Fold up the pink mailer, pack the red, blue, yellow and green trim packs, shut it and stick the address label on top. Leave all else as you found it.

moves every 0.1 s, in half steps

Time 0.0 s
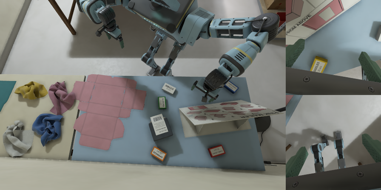C570 R443698414500600500423500563110e394667469 L576711324500600500422500563110e629637377

hold
B501499502
B503495506
B506490511
B510485517
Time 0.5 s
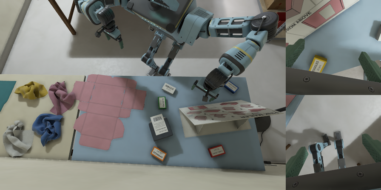C570 R441698412500600500421500562110e392667467 L576711326500600500421500561110e628637379

B513481522
B516477527
B519474532
B521471536
B522469538
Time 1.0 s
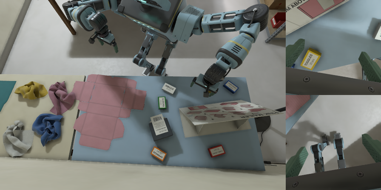C570 R432698402500600500415500552110e378667452 L576711332500600500414500551110e622637391

B524467540
B525465542
B526464544
B526464544
B525465543
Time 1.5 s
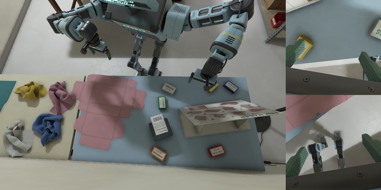C570 R421698387500600500407500537110e359667428 L574711342500600500407500537110e610637407

B524467541
B523468539
B521470536
B519473532
B516477528
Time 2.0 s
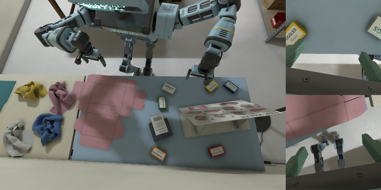C570 R413698373500600500403500524110e347667404 L572711349500600500403500523110e598637419

B514481524
B511485519
B507489513
B504493507
hold
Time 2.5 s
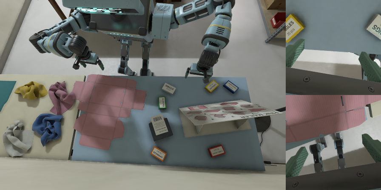C570 R411698367500600500402500519110e342667392 L571711352500600500402500518110e592637424

hold
hold
hold
hold
hold
R501500501
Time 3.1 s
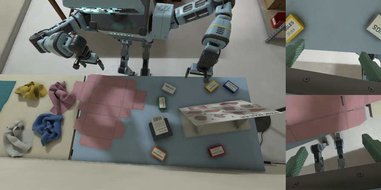C570 R412698367500600500402500519110e342667393 L571711352500600500402500518110e592637424

R506502503503500497500
R510502507504502493500
R517504511507502490500e497500503
R523504516509504487500e499500501
R529504519512506484500e494506500
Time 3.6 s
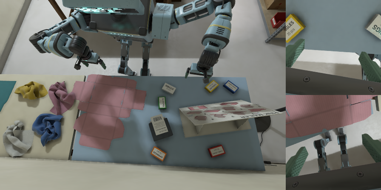C570 R415699370507600505402506521110e342667393 L571711352500600500402500518110e592637424

R535504524515506478500e494508503
R539502528517508475500e493508505
R545496531522510474500e494508503
R551490533526512469500e493508505
R554484536528516466500e490510507
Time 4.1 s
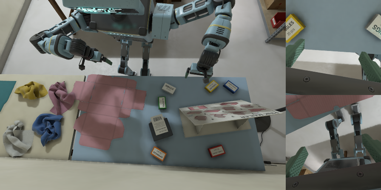C570 R427699377532593521408524532110e341669394 L571711352500600500402500518110e592637424

R557478536531518466500e493514505
R558468535535522465500e493518505
R559460530541524462500e490516507
R558450526545528463500e489512509
R556440516549530461500e490518507
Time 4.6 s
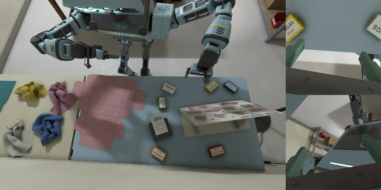C570 R443689386565565539429535561110e338672395 L571711352500600500402500518110e592637424

R551432504554534463500e489518509
R545428490558536464500e488516510
R537426477562538465500e486520512
R531424461567540466500e488522510
R522428444571542467500e490514510
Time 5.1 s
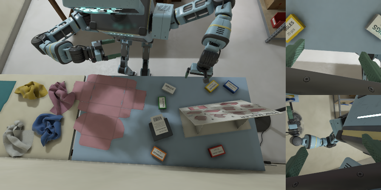C570 R454669382593517533465508593110e336677397 L571711352500600500402500518110e592637424

R513438430574544470500e489514512
R504448416575544472500e490512510
R496462407578542474500e495512506
R488478401580542478500e495510506
R483496400580542481500e496506504
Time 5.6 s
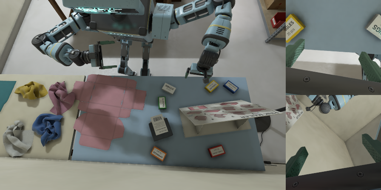C570 R455657359598483491498443582110e334679400 L571711352500600500402500518110e592637424

R478516400580542484500
R471534405580540487500
R465554414582540488500
R463568428580540493500e497498503
R462580443580538495500e500500500
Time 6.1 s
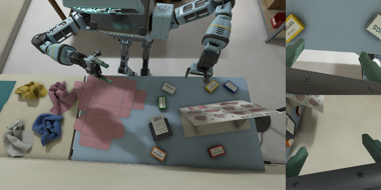C570 R447668335584498446509402517110e333679400 L571711352500600500402500518110e592637424

R463588460578536498500e501496499
R464592477575534501500e501488499
R464590494571532506500e503486497
R466586510568532509500
R467582524564530510500
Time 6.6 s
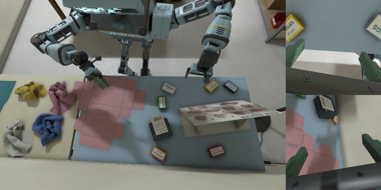C570 R437692330563543436504415447110e334677400 L571711352500600500402500518110e592637424

R465576535560528512500
R465568544557526515500
R467560551554522515500
R467552554550520516500
R467544557546518518500
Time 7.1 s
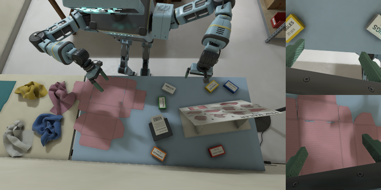C570 R428710343542580457496454411110e335673399 L571711352500600500402500518110e592637424

R468534558543516518500
R468528555539514517500
R471522552533512517500
R474514546529510516500
R478508542525508515500
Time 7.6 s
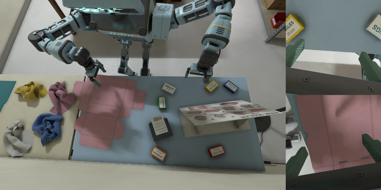C570 R419718358523596483488486402110e336670398 L571711352500600500402500518110e592637424

R480506536522506512500
R483506530517506511500
R487504523513504509500
R492500517509502505500
R495500509506502503500
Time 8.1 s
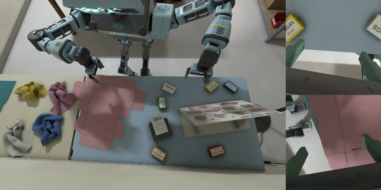C570 R415719365514599497484499401110e336668398 L571711352500600500402500518110e592637424

hold
hold
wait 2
L500502500
L497504500500496503500e506510503
L496508502499494507500e512520505
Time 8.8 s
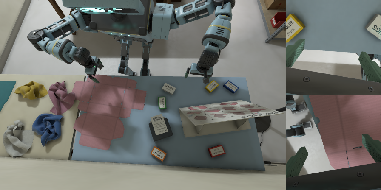C570 R415719366514599498483500401110e336669398 L571712352499600500401499517110e593638424

L494510500499492510500e516528504
L492514500500490511500e519534504
L486518498501490514500e520542499
L481520496502488515500e521550498
L476520494501488517500e522558496
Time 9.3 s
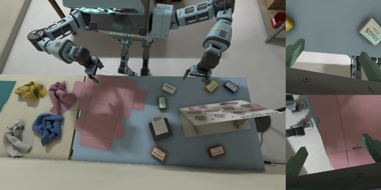C570 R415719366514599498483500401110e336669398 L567716352487599500401487508110e598648424

L468522490502488518500e522564491
L460522487504490520500e519568482
L450522486505492521500e515572475
R500500500 L440520483505492521500e510572468
L433516479506494520500e504572457
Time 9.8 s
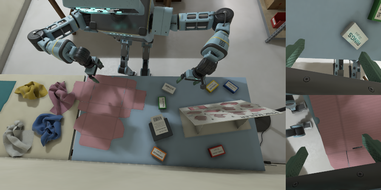C570 R415719366514599498483500401110e336668398 L555722348469595501405469498110e602667419

L424510476508498518500e498568446
L417506478508502515500
L411498475506504514500e482556431
Re500506500 L406490478508506512500e476546426
L404482480507508507500e467534421
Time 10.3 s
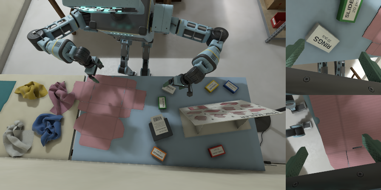C570 R415719366514599498483500401110e336669398 L533722342456589508410456496110e599683402

L397474481506510503500e458520412
L399470486504510498500e453510416
L406468492503510494500e449500420
L412464495500512492500e445484422
L416462499497512489500e442474427
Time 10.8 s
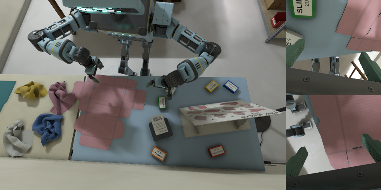C570 R415719366514599498483500401110e336669398 L506714338460590516409459504110e585685378

L424462503497510486500e438468435
L432462505494508483500e438458443
L438466505492506482500e441452451
L445468509491506483500e445454460
L452468510491504483500e446454467
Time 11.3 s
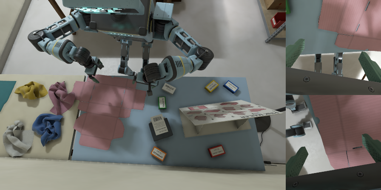C570 R415719366514599498483500401110e336669398 L487704340476596512404474513110e568673363

L461470510491502483500e449454475
L466474507489502485500e457454482
L473480505491502486500e463460487
L479482505491500489500e470468491
L485486505493500490500e474478493
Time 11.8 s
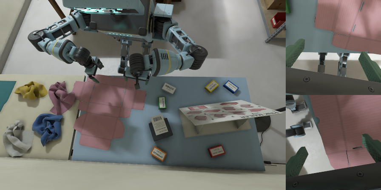C570 R415719366514599498483500401110e336669398 L479697342490599504402489516110e557662358

L489490503494500495500e481480496
L493496502497500497500
hold
hold
R493518458 L496514480500500500494
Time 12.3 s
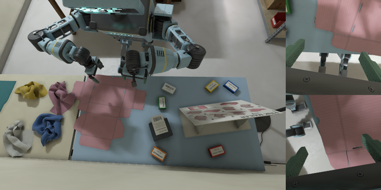C570 R415719366514599498483500401110e336669398 L477696342493600501402493516110e554659357

R485536416 L493528461500500500489
R483546400 L492536452
R485546402e530520471 L492534452500500500494
R485548410 L493532455
R486552421 L491530456499500499494
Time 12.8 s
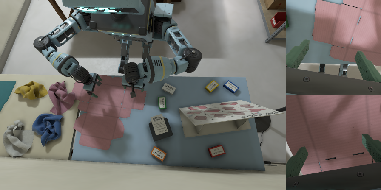C570 R411730341514599498484501401110e343676391 L475704330493600502402493516093e550664355

R489560441 L491532456
R493562461 L490532455499500501494
R496550480 L491534456
R498532493 L493532458500500500495
R500518497 L493530455
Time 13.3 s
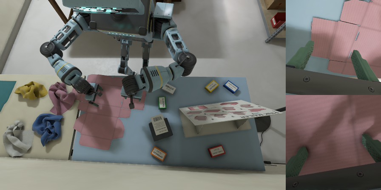C570 R409743332514599498483500401110e347683388 L473713318493600502402493516076e545669352

R504516498 L491530454499500499494e473508491
R521516495e517500488 L491532454e474508490
R545516490 L491530459e474510493
R559516489 L495518473
R558514493 L500508489
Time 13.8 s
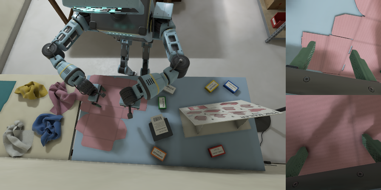C570 R416743330513599498483500401110e353682384 L470721308494600502402494516070e538672350

R538518497 L503500497499500501500
R517520499
L499500499
hold
hold
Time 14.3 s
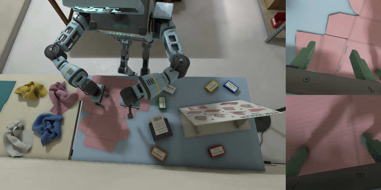C570 R420743329513599498483500401110e356683382 L471721308493600501402493516070e538672350

hold
hold
hold
L501502496
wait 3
R511520500 L499522486500490500500
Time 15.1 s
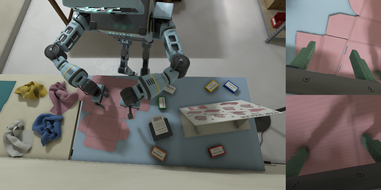C570 R420743329513599498483500401110e356683382 L471721307493600501401493515070e538672350

R517522499 L499544475500482500500
R521522498 L497554470500480500500
R520522499 L497554470500482500500
R515522498 L498552473500484500500
L499548480500486500500
